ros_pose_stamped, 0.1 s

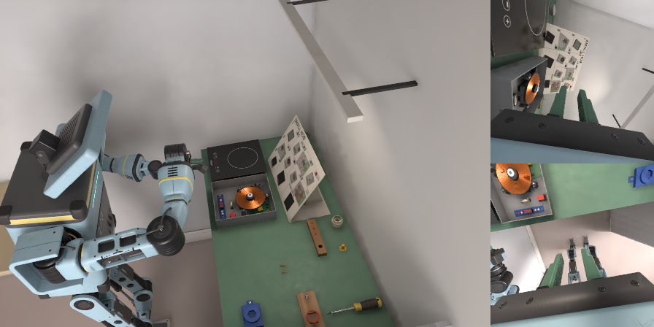R 389 49 331, 1 -1 -100, 6 -100 1, 34. L 446 378 179, 100 -5 2, -2 3 100, 22. Base. Camera 530 -1022 1454, 6 73 -68, 98 -16 -8
right_pose: {position: {x: 0.3885, y: 0.0492, z: 0.3307}, orientation: {x: 1.000, y: 0.030, z: 0.002, w: 0.003}}
right_gripper: {position: 0.0341}
left_pose: {position: {x: 0.4457, y: 0.3780, z: 0.1791}, orientation: {x: 0.502, y: 0.487, z: 0.485, w: 0.525}}
left_gripper: {position: 0.0220}
base: {forward: 0.0000, left: 0.0000, turn_left: 0.000}

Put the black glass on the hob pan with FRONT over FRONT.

right_pose: {position: {x: 0.3885, y: 0.0492, z: 0.3301}, orientation: {x: 1.000, y: 0.030, z: 0.002, w: 0.003}}
left_pose: {position: {x: 0.4360, y: 0.3845, z: 0.1741}, orientation: {x: 0.498, y: 0.497, z: 0.490, w: 0.514}}
